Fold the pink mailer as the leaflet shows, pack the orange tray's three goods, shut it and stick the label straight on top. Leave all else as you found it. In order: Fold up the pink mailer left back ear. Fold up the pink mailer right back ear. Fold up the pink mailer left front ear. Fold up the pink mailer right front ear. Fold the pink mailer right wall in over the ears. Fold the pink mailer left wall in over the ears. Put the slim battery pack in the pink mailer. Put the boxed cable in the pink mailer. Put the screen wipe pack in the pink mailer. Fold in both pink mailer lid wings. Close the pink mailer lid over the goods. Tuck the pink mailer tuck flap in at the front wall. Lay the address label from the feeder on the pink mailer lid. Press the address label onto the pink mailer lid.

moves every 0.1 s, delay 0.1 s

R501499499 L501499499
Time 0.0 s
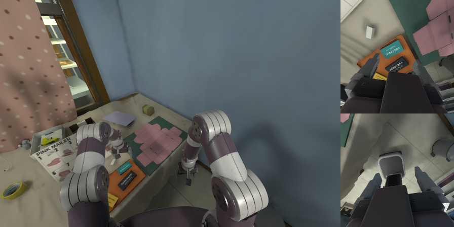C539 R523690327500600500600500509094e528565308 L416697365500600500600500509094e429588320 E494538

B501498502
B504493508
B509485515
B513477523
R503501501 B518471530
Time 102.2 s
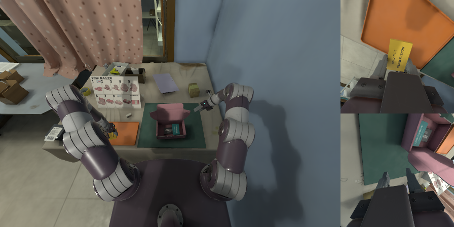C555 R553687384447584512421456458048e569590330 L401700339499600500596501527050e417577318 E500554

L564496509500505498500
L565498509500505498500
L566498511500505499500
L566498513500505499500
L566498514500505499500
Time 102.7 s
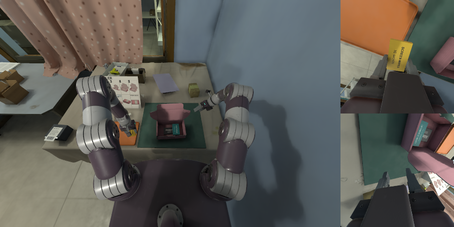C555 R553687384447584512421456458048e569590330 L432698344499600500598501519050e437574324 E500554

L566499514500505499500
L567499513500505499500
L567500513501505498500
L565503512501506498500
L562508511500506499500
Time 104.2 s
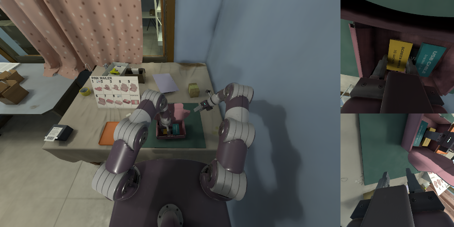C555 R553687384447584512421456458048e568590330 L492719355500600500600500504050e481597330 E500554

hold
hold
L499498499
L499492499
L498483499
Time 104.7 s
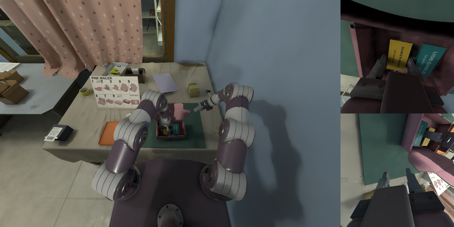C555 R553687384447584512421456458048e569590329 L491718356500600500600500504059e480596329 E500554

L495464498
L492449498500498499489
L487456497497490498500
L483474497494480497500
L483487498492473496500
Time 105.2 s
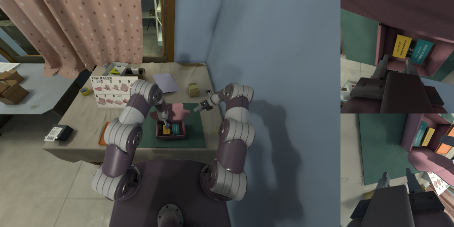C555 R553687384447584512421456458048e569590330 L486699355503600497598498520048e474580326 E500554

L485491499491469496500
L482492498491468496500
L478491498492468495500
L475489498492468495500
L475489498491468495500
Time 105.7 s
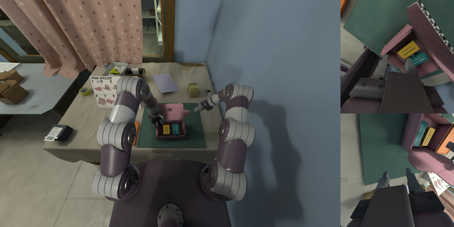C555 R553687384447584512421456458048e569590329 L477694355515598487573498568048e464578327 E500554

L476490499491468495500
L476491499492468495500
L479492500492469495500
L481492501492469496500
L483493504492469496500
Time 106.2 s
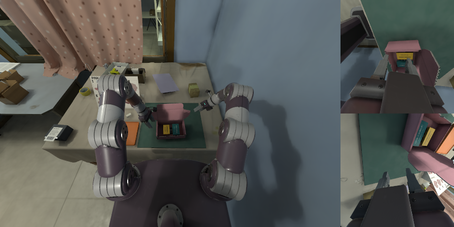C555 R553687384447584512421456458048e569590330 L464689355534593487515508598048e446576327 E500554

L483494507491468495500
L483494511491468495500
L482495515492468495500
L483497520492468495500
L484498524492468496500
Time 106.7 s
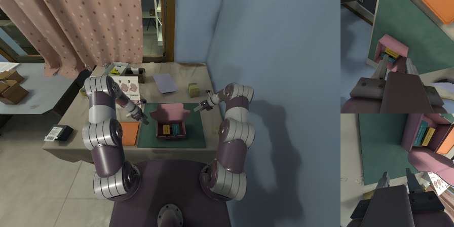C555 R553687384447584512421456458048e569590330 L456687362547588496463524590048e437577327 E500554

L486499523492468496500
L489499520493469495500
R497499499 L492499517493468495500
R494499499 L495499515493470496500
R493499500 L498499516495479498500
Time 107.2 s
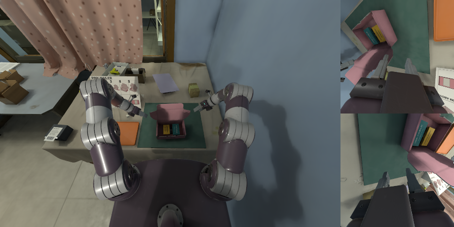C555 R552687384447584512421456458048e568590330 L450686374552584514421542544048e431581327 E500554

R494499500 L500499518498489499500
L501499512500496500500
L501499504500499500500
hold
hold
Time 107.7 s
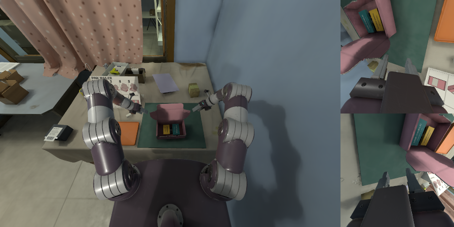C555 R550687384447584512421456458048e567590330 L450686380551584517417544534048e431583329 E500554

R499499499
hold
R496500499 L502500499
R489501499500501500500 L507502500
R488500497 L508502499
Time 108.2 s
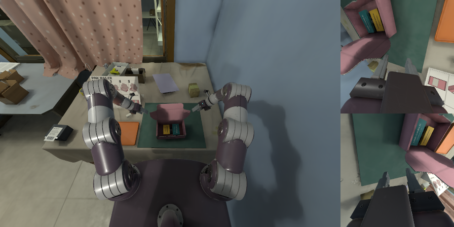C555 R548687385447584512421456458048e566590330 L451687380551584517417544534048e432583329 E500554

R493499492 L506500495
R497498490 L503498491
R499498490 L502498490
R499499490 L501499490
R498500488 L502499488
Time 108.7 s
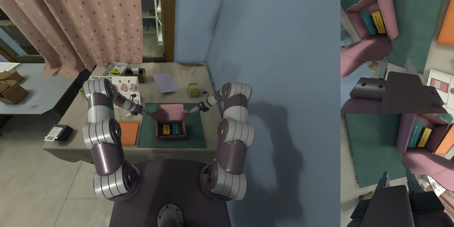C555 R546687380447584513420456459048e565587329 L453687376551584517417544534048e433581328 E500554

R497500486 L504500485
R495501483500500500500 L507501484
R492502482 L509502483
R489503482 L512502484
R487503485500499500500 L514503488500501500500
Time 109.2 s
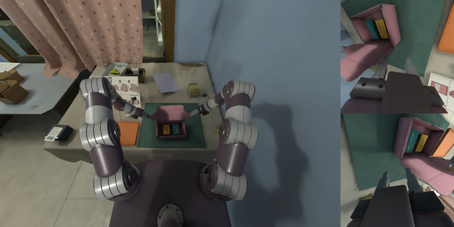C555 R544687374447584513420456459047e565583327 L455687370551584518417544534048e433578327 E500554

R485503489501497499500 L515503491501503500500
R485502495506490498500 L514502496506510502500
R486501501514478497500 L514502502514522505500
R488500504517473496500 L512500505516526506500
R491499504514477497500 L509498504514523505500
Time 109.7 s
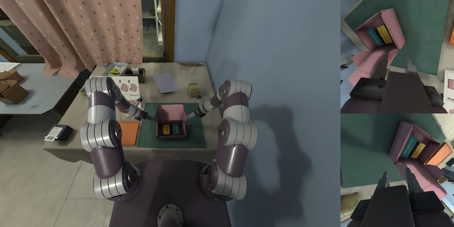C555 R537688371447584513431466436048e561582326 L463688367552584517426534558048e438578326 E500554

R492498504512481497500 L507497505512519504500
R493498503512483498500 L507497505511518504500
R493497503511483498500 L507497505511518504500
R492497503511482497500 L507497504512518503500
R492496503512481497500 L508497504512518503500
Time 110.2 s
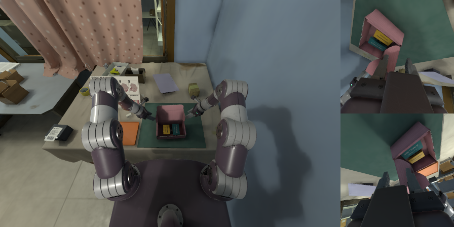C555 R533687373447584512461489408048e557582327 L467687370552584517454510588048e441578326 E500554

R492496503512481498500 L508496504511518504500
R492496503512482498500 L507496503511518504500
R493497501512482498500 L507496502512518504500
R493497500512482498500 L507497501512518504500
R492497499512482497500 L507498500511518504500
